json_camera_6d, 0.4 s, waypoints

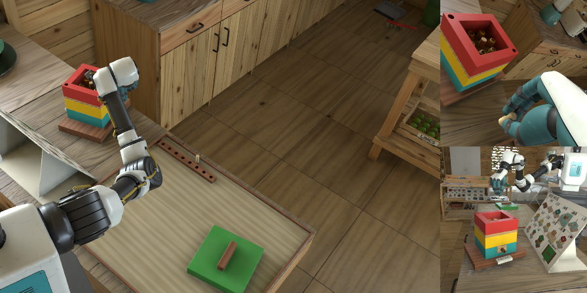R -330 -163 1537, -10 68 72, -17 -73 67, 2, tips 15 38 124, 24 56 125, 6 53 125, -10 42 56, -22 42 51. Base. Camera 1288, 10 -69 -72
{"arm": {"position": [-0.330, -0.163, 1.537], "rotation": [-0.981, 0.058, -0.186, -0.169, -0.727, 0.666], "gripper": 0.002, "thumb": [0.015, 0.038, 0.124], "index": [0.024, 0.056, 0.125], "middle": [0.006, 0.053, 0.125], "ring": [-0.010, 0.042, 0.056], "little": [-0.022, 0.042, 0.051]}, "base": [0.000, 0.000, 0.000]}

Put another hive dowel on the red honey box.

{"arm": {"position": [-0.328, -0.162, 1.535], "rotation": [-0.981, 0.056, -0.187, -0.169, -0.728, 0.664], "gripper": 0.000, "thumb": [0.015, 0.048, 0.121], "index": [0.023, 0.051, 0.123], "middle": [0.005, 0.047, 0.122], "ring": [-0.010, 0.042, 0.057], "little": [-0.021, 0.042, 0.051]}, "base": [0.032, 0.006, 0.034]}
